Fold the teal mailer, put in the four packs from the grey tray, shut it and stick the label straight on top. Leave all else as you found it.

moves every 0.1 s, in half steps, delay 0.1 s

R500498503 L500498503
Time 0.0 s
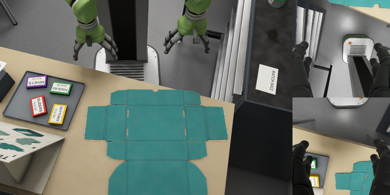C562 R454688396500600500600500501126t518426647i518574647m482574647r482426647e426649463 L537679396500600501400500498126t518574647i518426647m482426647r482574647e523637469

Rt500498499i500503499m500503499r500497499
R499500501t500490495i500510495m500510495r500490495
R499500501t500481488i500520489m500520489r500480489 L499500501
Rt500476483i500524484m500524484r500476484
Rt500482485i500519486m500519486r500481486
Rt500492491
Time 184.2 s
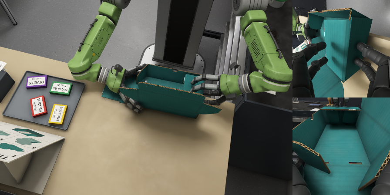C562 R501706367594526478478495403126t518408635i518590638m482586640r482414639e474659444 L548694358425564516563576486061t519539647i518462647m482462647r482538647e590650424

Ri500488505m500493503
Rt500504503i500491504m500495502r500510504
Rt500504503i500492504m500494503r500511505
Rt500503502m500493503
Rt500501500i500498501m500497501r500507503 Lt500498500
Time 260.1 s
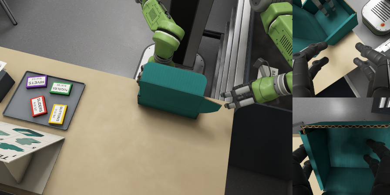C562 R511705372491600495595507471100t519442647i518558647m482558647r482443647e501658449 L571679345443579520573538556055t518536647i518465647m482464647r482536647e595630409

R497522500e499494501 L497500472524478513500e517500455
R497522503e499496501 L497502472524478513500e517502455
R497522506e500500503 L497502469524476513500e517504457
L497504466524476513500
L495504465524478513500
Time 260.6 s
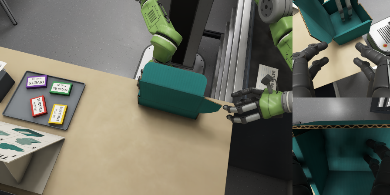C562 R511707371494600494595504471100t519442647i518558646m482558647r482442646e500656449 L570679336429566525555530578055t518536647i518465647m482464647r482536647e600630396

L494504466524478513500
Rt499501500 L494504469523478511500
Ri500501502 L495504468524476510500
L495504468526476511500
R497518506 L494504469524478513500
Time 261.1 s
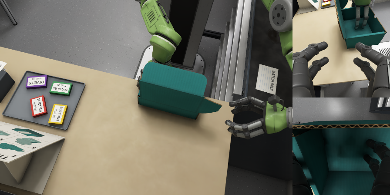C562 R511707371495600494596503471099t518442647i518557646m482558647r482442646e500656449 L568679327417551523534513593055t518536647i518465647m482464647r482536647e604627385

L493504468523478511500
Ri500502502 L491504469523478511500
L477504475521480510500
Rt501500500r500499501 L460504481518482507500e484536504
Re506530497 L442504488511488506500e470558521
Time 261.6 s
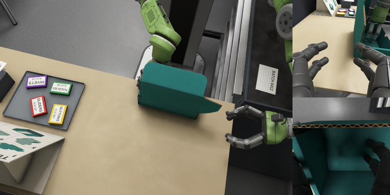C562 R511707371495600494596503471099t518442647i518557647m482558647r482442646e500656449 L564680319409537517516494599055t518536647i518465647m482464647r482536647e606626377

Ri500503501 L434502499e461566531
Ri500503500r500501500 L453502505e472544526
L482500504e489516511
Le497502503
Rr500501500
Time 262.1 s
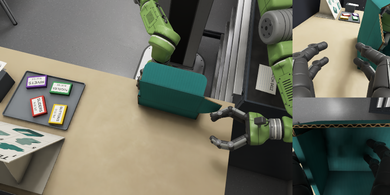C562 R510707371495600494596503471100t519442647i518558646m482558647r482442647e500659449 L553680318407535514512491599055t518536647i518465647m482464647r482536647e600637382

hold
Ri500502501r500501499
L503498508
L510498527
Rt499499500 L513498544e500558551
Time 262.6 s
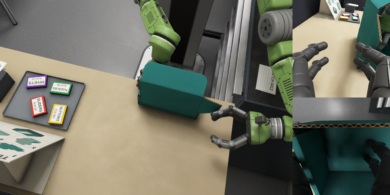C562 R510707371495600494596503471100t519442647i518558646m482558647r482443646e500659449 L554680320407535514512492599055t518536647i518465647m482464647r482536647e600638383

Rr500499500 L513496549e500558554
L509496551
L505496552t500501500
Rr500500501 L496496550
L485496547t500502500
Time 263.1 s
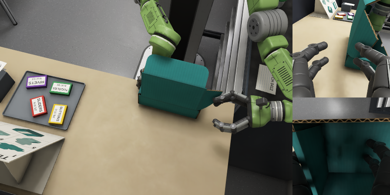C562 R511707371495600494596503471101t518441647i518558646m482558647r482442646e500659449 L556679333407535513511492599054t518534646i518465647m482464647r482535647e600653398

Rt501501500 L472496540
L461498529t500506501
L453498516
Rr500502500 L451500505t500506501
L450502496503500500500t500505501
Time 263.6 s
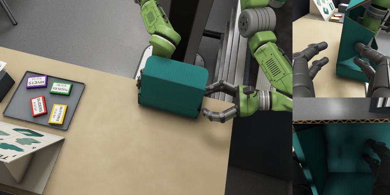C562 R510707371495600494596503471100t519442647i518558646m482558647r482441647e500659449 L547678340407535514512492599056t518536646i518465647m482464647r482536647e596659407

L456500491
L467500490
Lt501500500
L496498499t501499500
Lt501498500
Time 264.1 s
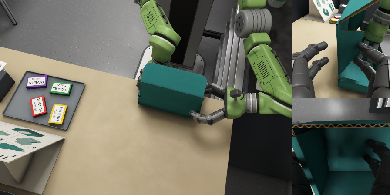C562 R510707371495600494596503471100t519442647i518558646m482558647r482442647e500659449 L539678339407535515512490599059t519539647i518465647m482464647r482536647e592659406

Lt500498500
Lt500498500
Lt500498500
L499500499t500498500
Lt500497499
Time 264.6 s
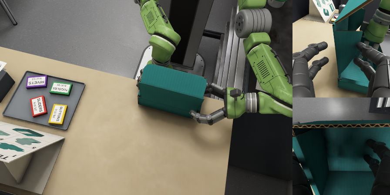C562 R510707371495600494596503471100t519442647i518558646m482558647r482442647e500659449 L539678339407535515512491599057t519537647i518465647m482464647r482536647e592659406

hold
hold
Lt499498500
L496502501t499500500i500506500m500506500r500494500
L490502502i500511500m500512500r500489500
L487502502i500512500m500512500r500488500
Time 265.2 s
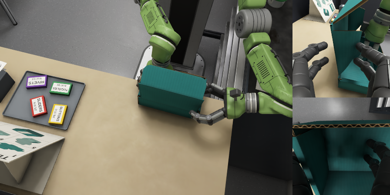C562 R510707371495600494596503471100t519442647i518558646m482558647r482442647e500659449 L539678339407535515512491599055t518536646i518466647m482465647r482535647e592659406

L486502503i500513500m500513500r500488500
L487500504i500513500m500513500r500495500
L492500503t501499500i500503499m500503499r500498499
L493500501t501493499i500505497m500505497r500493497
L493500501m500503497
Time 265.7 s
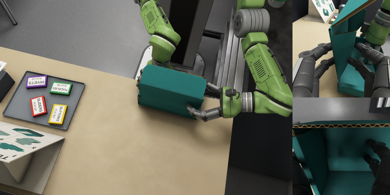C562 R510707371495600494596503471100t519442647i518558646m482558647r482442647e500659449 L536678339407535515512491599037t518536646i518483647m482483647r482522647e591659406

Ri500501502 L494500503t500493499i500505498m500506498r500491498
Lt500496500i500504499
Lt500497500i500504500m500504500r500493499
Ri500501501 Lt500496500i500505499m500506499r500492498
Lt500495499i500507498m500507498r500490497
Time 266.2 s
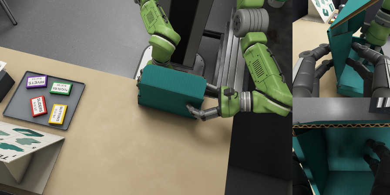C562 R510707371495600494596503471100t519442647i518558647m482558647r482442647e500659449 L535679340407535515512491599024t519527645i518487644m482487644r482517645e591660407

Lt500494499i500508498m500509497r500489497
Lt500494499i500508498m500510497r500488497
Lt500494499i500508498m500510497r500487496
Lt500494499i500508497m500511496r500486495
Ri500501500 Lt500495499i500509496m500512495r500485494
